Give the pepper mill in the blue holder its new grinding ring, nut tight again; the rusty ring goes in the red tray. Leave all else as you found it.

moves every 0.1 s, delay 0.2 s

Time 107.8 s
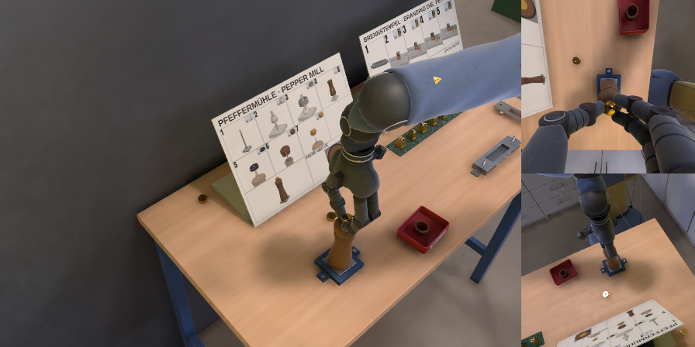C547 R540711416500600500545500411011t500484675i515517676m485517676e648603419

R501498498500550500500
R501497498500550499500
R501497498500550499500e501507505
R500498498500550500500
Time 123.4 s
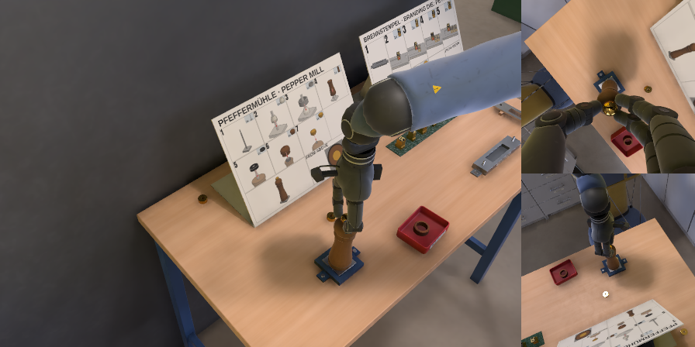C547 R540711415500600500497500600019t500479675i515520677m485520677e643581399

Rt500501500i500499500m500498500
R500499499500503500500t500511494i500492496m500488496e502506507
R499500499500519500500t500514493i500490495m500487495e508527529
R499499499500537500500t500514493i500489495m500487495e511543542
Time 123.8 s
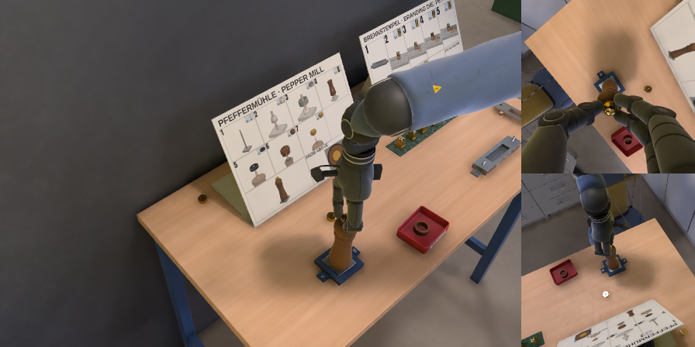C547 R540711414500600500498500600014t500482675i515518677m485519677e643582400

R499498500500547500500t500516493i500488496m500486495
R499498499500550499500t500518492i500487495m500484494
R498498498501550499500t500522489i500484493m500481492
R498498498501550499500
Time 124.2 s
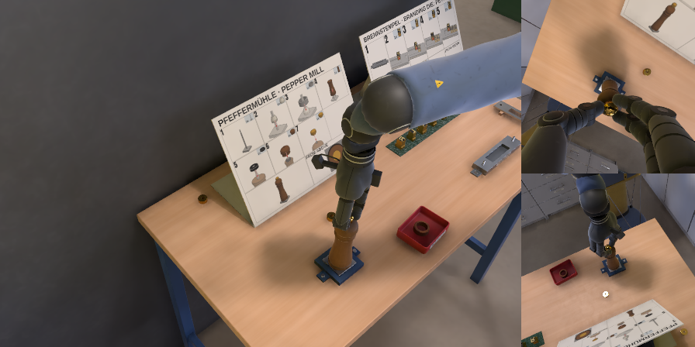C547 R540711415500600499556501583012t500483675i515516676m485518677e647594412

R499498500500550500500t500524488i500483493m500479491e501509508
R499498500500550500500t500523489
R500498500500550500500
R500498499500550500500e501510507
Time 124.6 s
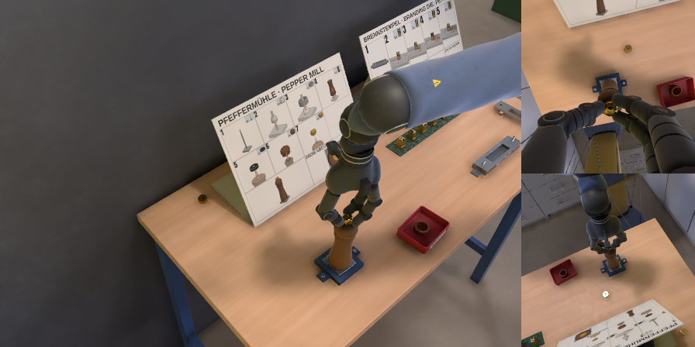C547 R539711415500600500597500524011t500484674i515515676m485518677e647597415

R500498500500550500500
R500498499500550499500e500504503
R500498500500548499500e500500500
R500498499500546500500
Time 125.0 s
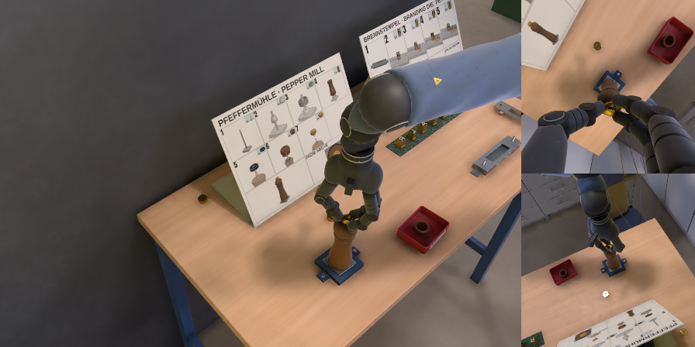C547 R539712416500600500588500453010t500484674i515515676m485518677e647601417

R501498499500547500500e502507505
R502498499500549500500
R501498499500550499500
R501498499500550499500i500484494m500478491e501508506
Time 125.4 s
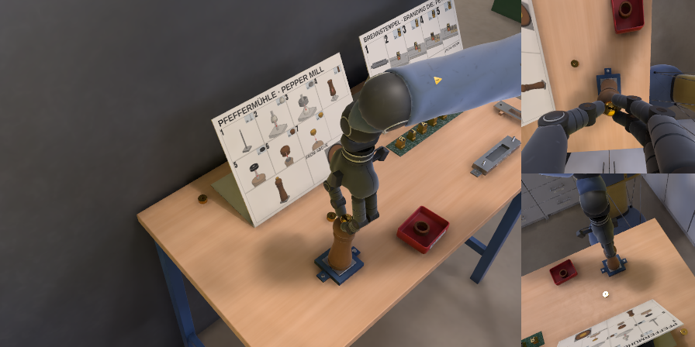C547 R539712416499600500537500407010t500484674i515515676m485518677e648602419

R501498498500550500500
R501498498500550500500e503508505
R501498498500550500500
R500498498500550499500e500507505
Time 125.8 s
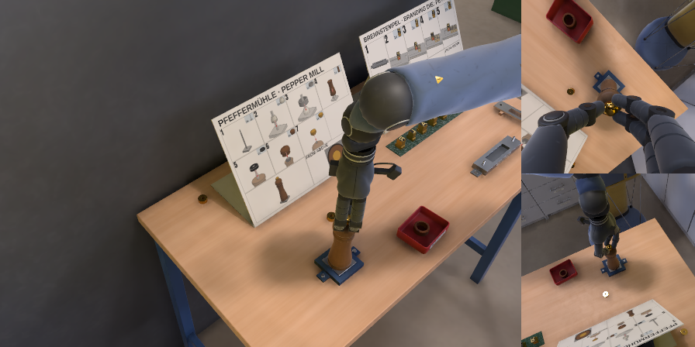C547 R540711416500600500466500406010t500484674i515515676m485518677e649605421

R501498497500550499500
R501498497500550500500e501507505
R500498497500549500500
R500498498500548500500e501507505
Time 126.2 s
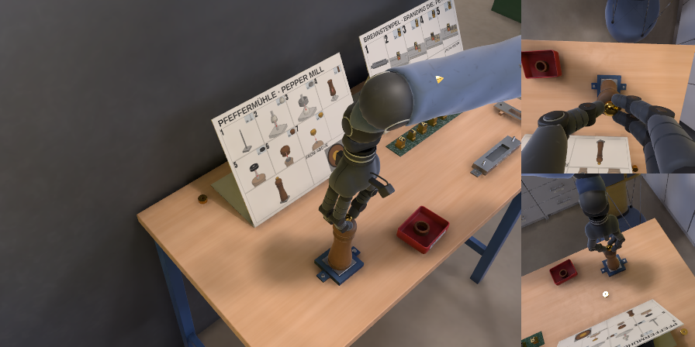C547 R540711416500600500412500453010t500484674i515515676m485518677e649608423

R500498498500548500500
R500498497500548500500e500507504
R500498497500547499500m500477490
R499498497500547499500e499500500
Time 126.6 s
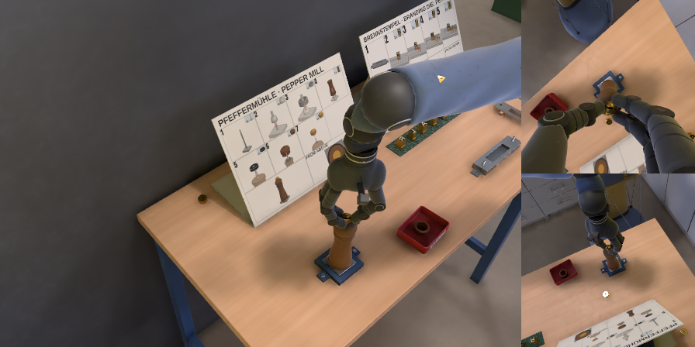C547 R541711415500600500402500522010t500483674i515515676m485518677e649610424

R499498498500538500500e500490493
R500498498500520500500
hold
hold
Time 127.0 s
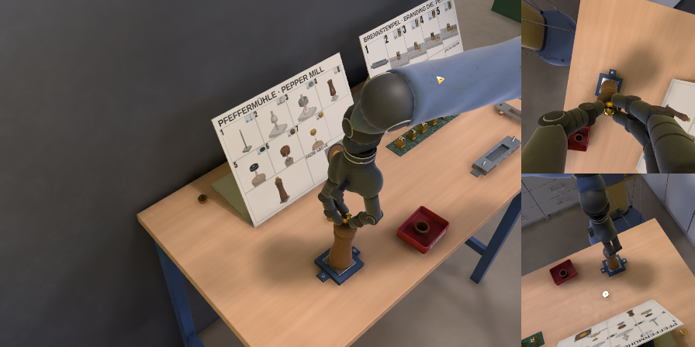C547 R540711415500600500426500567010t500483675i515515676m485518677e649608423

hold
hold
R500498498500501499500t500513495i500492497m500487495e499496497
Rt500501500i500499500m500499500e499493495
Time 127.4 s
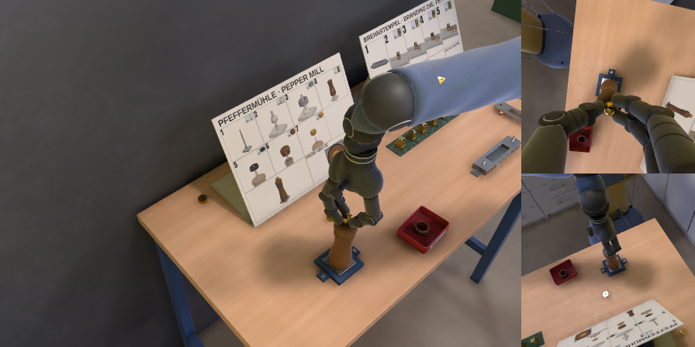C547 R540711415500600500426500567010t500483675i515515676m485518677e649608423

R500498498500501500500t500499500i500501500m500501500
R500498499500498500500t500498500i500503500m500503500e501496497
R500499499500483500500t500497499i500504499m500503499e500490493
R500499499501467500500t500495500i500508500m500506500
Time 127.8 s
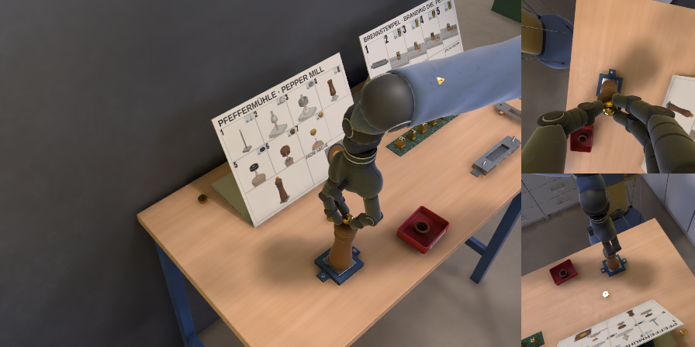C547 R540711415500600499426500567015t500480675i515516677m485520677e649605421

R500499500501458500500t500493500i500510501e501494495
R500498500500454500500t500494501m500504501
R500498500500453500500i500504501e501495496
R500498500500453501500i500501501
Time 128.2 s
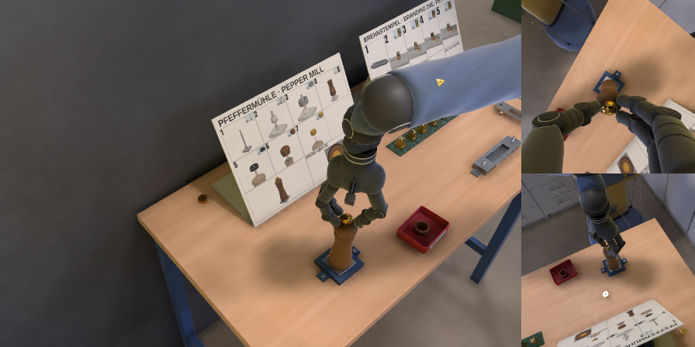C547 R540711415500600500402500517029t500474675i515525677m485525677e648601418

R500499500500455500500t500499501
R500499500500455500500
R498499499500454500500
R498498499500452500500
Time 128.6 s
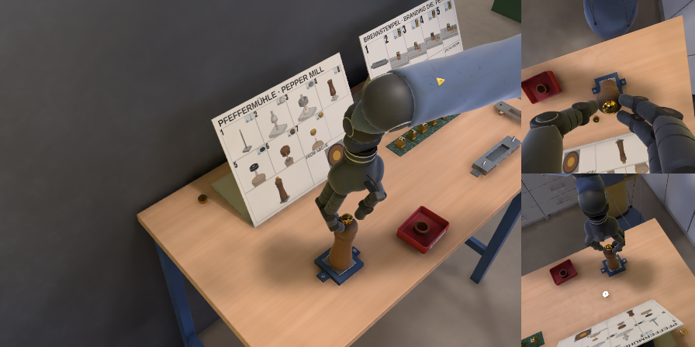C547 R541711416500600500412500452032t500472677i515527678m485526678e648599417

R499498499500451500500e499495496
R499498499500451501500
R499499498500450501500e499493495
R499499499500449500500
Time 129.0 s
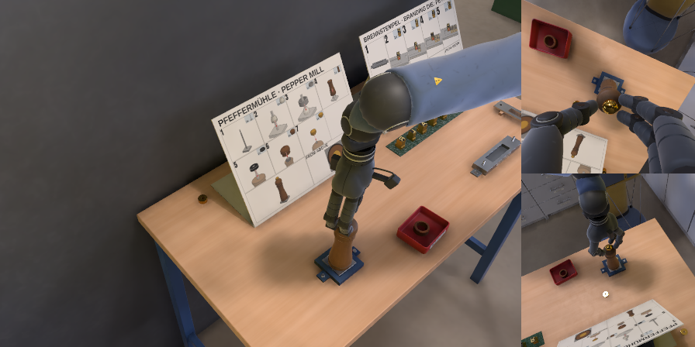C547 R540711416500600500465500406032t500472677i515527678m485526678e648597415

R498498498501450500500e497492493
R498499498501450501500
R499498498500450501500e498493494
R499498498500450500500
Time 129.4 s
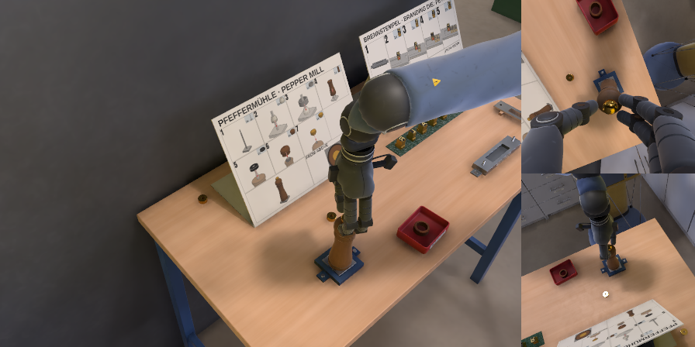C547 R539711416500600500537500407032t500472677i515527678m485526678e647594412

R498498497500450500500e497492493
R499500497500450500500
R500499497500450501500e499492492
R500498497500450501500
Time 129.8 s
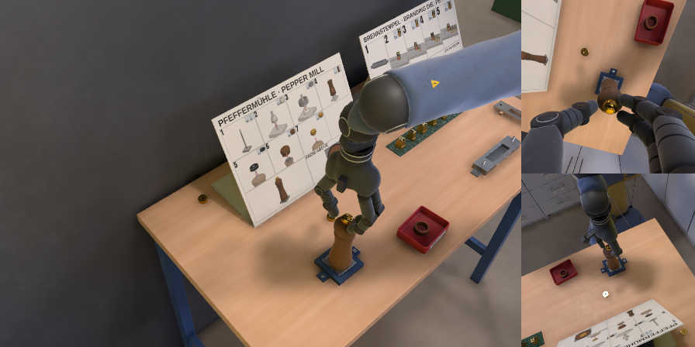C547 R539711416500600500590500456032t500472677i515527678m485526678e645590409

R500498497500450501500
R500499497500450500500e497493493
R500499498500450500500
R500498497500449501500e498491491
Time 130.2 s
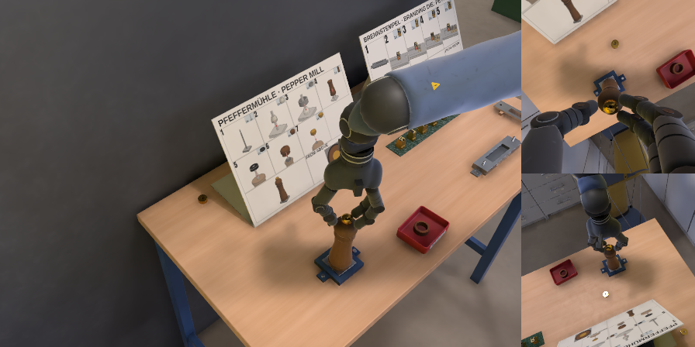C547 R539712415500600499596500528032t500472677i515527678m485526678e644586405

R501498498500449501500
R501498498500450501500
R501499498500450500500e497492491
R501499498500450500500
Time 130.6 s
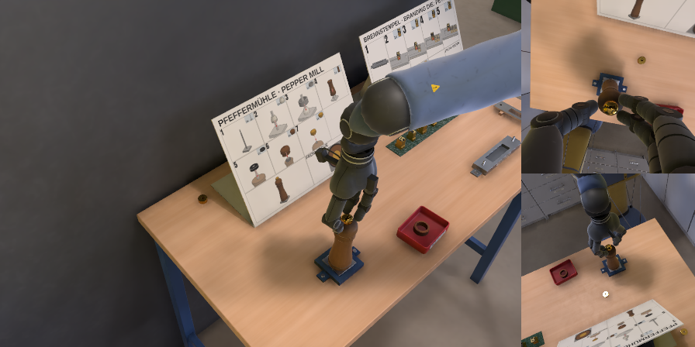C547 R539711415500600499552501585032t500472677i515527678m485526678e643582401

R501498498501456500500
R501498498500474501500e500496495
hold
hold
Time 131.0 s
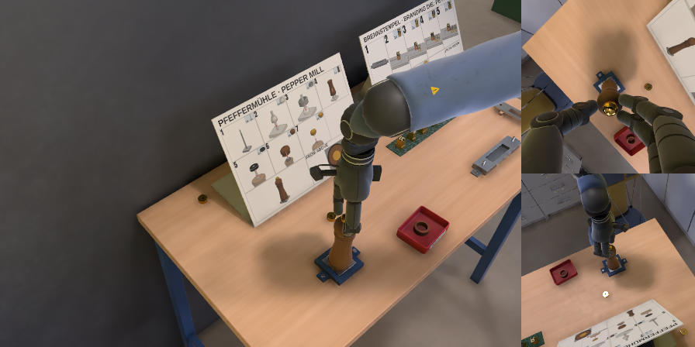C547 R540711414500600500496500600032t500472677i515527678m485526678e642578397

hold
R499499498500501500500t500506500i500494500m500495500e501505507
R500498498501502500500t500512500i500488500m500489500e502508510
R500499499t500512500i500488500m500488500e502507508
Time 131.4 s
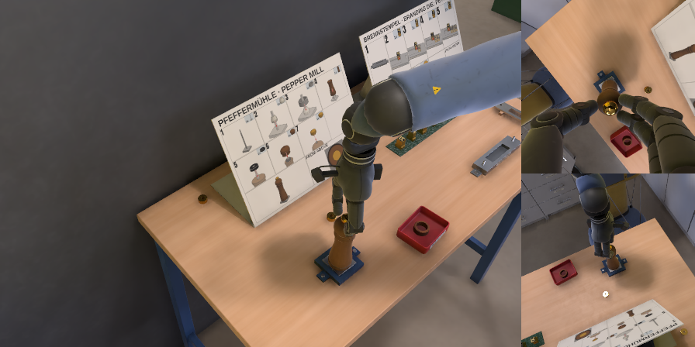C547 R540711414500600499495501600030t500473677i515526678m485525678e642579397

Rt500507497i500494498m500495498
Rt500515493i500490495m500489495
Rt500524487i500483491m500482491
Rt500525488i500482492m500481492
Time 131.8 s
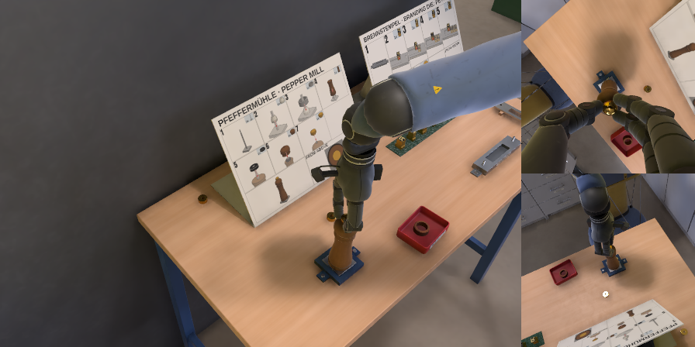C547 R540712414500600500497500600014t500481676i515517678m485518677e643580398

R500498498500503500500t500525487i500482492m500480492e502506507
R499498498499519500500t500526487i500481492m500479492e509527529
R499498499499537500500e513543543
R499498500500547500500
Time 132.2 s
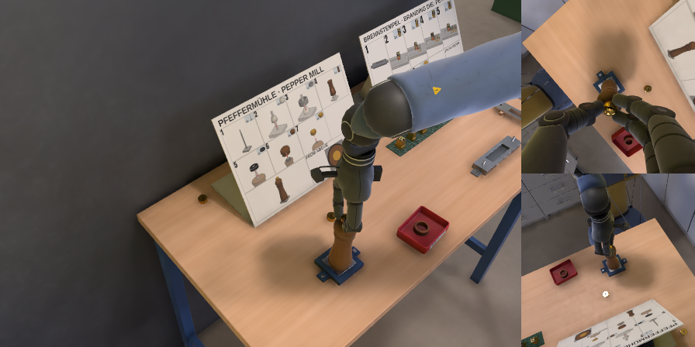C547 R540712414500600500507500600012t500483675i515516677m485518677e644584403

R499498499500550500500
R498498498500551500500
R498498499499550500500
R498498500499550500500t500524488i500482493m500480492e502511509
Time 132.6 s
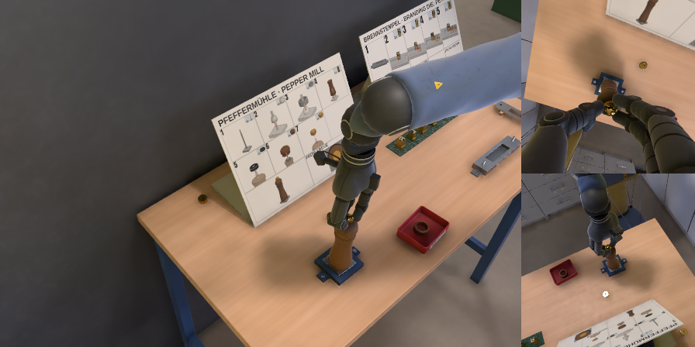C547 R539712415500600501571500571012t500483675i515516677m485518677e646594412

R499498500500550500500t500526487i500481492m500479491
R499498499500550500500e502509507
R500498499500550500500
R500498500500550500500
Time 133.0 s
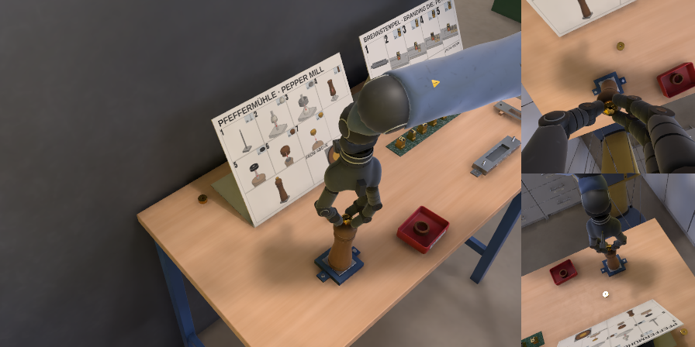C547 R539712415500600500600500506012t500483675i515516677m485518677e646597415

R500498500500550500500e504510508
R500498500500548500500
R500498499501547500500e503502501
R501498499501548500500e503501500
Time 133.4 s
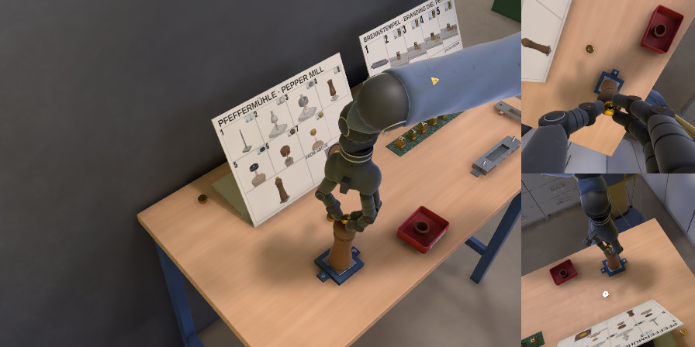C547 R539712416500600499579499438011t500483675i515516677m485518677e647601418

R501498499501549500500t500523489i500484494m500481493
R501498499501550500500t500526487i500482492m500479491e504508507
R501498499501550500500
R501498499500550500500e503508506
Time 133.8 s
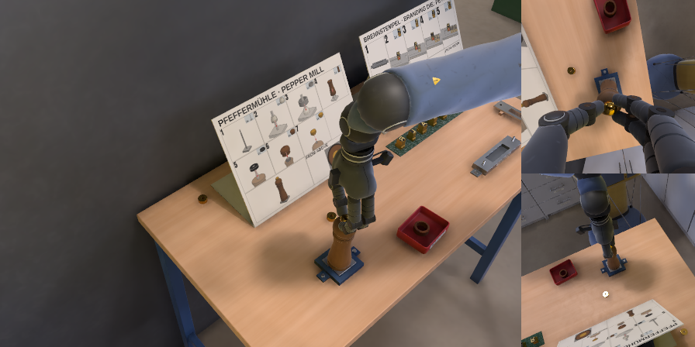C547 R540712416500600500519500402011t500483675i515516677m485518677e647602419

R501498499500550500500
R501498498501550500500e503508505
R501498498501550499500
R501499497500550499500i500484493m500482493e501507505
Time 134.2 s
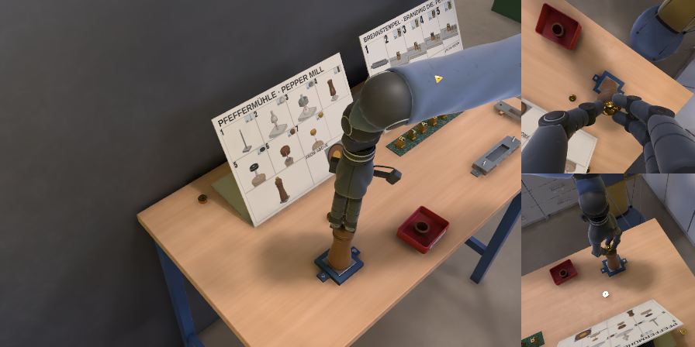C547 R540711416500600500449500414002t500488673i515512675m485514676e649605421

R500499497500550500500
R500499497500549500500t500519490i500486494e502508505
R500499498500548500500t500519491m500482493
R500500497500548499500t500517492i500488495e500507505
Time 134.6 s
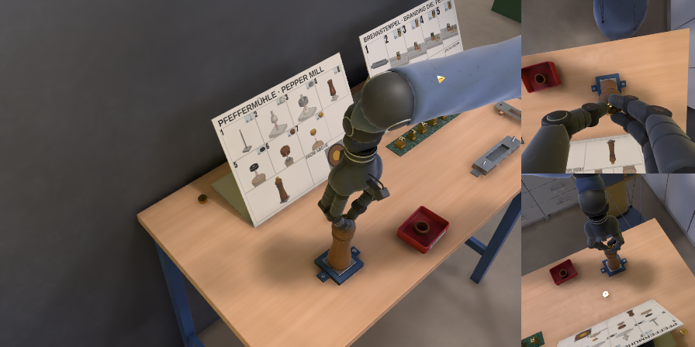C547 R540711415500600500405500470000t500490673i515509675m485515676e649607422

R500500497500548499500i500489495m500482493
R499500497500548499500t500516492i500490495m500483493e500507505
R499500498500548500500t500515493i500491496m500483494
R499502498500538500500t500514494i500497499
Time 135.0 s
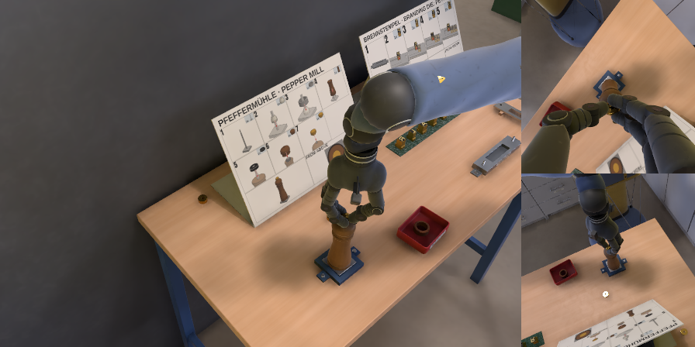C547 R540711415500600500408500538000t500490673i515505673m485519678e648610424

R500502499500519500500t500513494i500501501m500480493
Rt500513495i500502502
Rt500512495i500504502m500480493
Rt500511495
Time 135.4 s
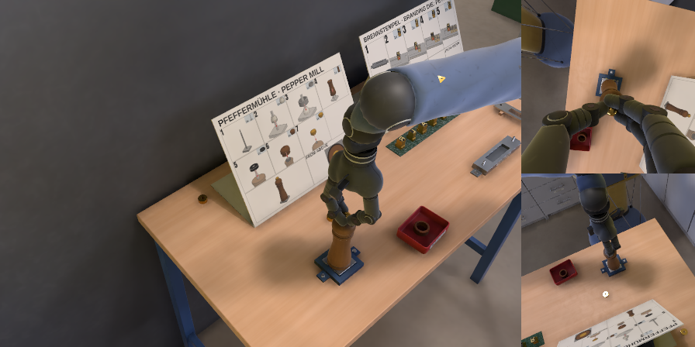C547 R540710415500600500426500567000t500489674i515503673m485521679e648611425

R500502499t500506498i500502501m500489497e501498499
R500501499500501500500t500500499i500499500m500499500e502493496
R501500499t500499500i500501500m500500499e502494496
Rt500498500i500503500m500501499
R500500499500500500500t500497500i500505500m500501499
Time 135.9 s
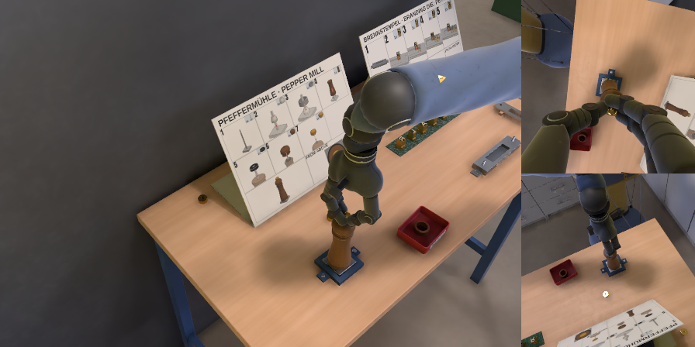C547 R540710415500600500427500568003t500488674i515502673m485524680e648608423

Rt500491501i500517503m500505499
R500499499t500478502i500526505m500513499
Rt500473502i500539506m500522498
R500496499t500471501i500550504m500529496e501497497
